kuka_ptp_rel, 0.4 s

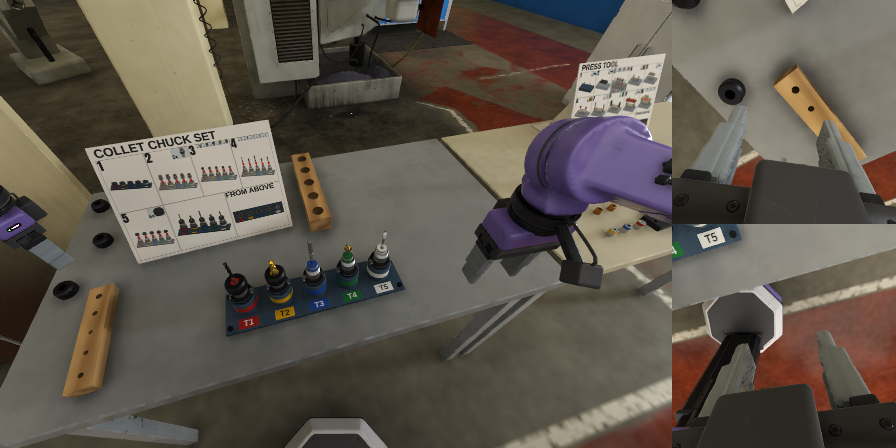R joints 154 68 50 131 -24 -114 82, 356 -247 1104, 1 0 -100, 19 -98 0, 59. L joints 151 87 38 88 -46 -122 12, 437 567 1032, 0 0 -100, -49 -87 0, 66. Torso joints 757. Base. Head 0 49. Camera 128 0 1471, 66 0 -75, 0 -100 0

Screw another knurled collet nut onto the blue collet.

L: PTP_REL {A1 -5.81, A2 -3.57, A3 -3.34, A4 -11.82, A5 -2.42, A6 11.40, A7 -1.76}
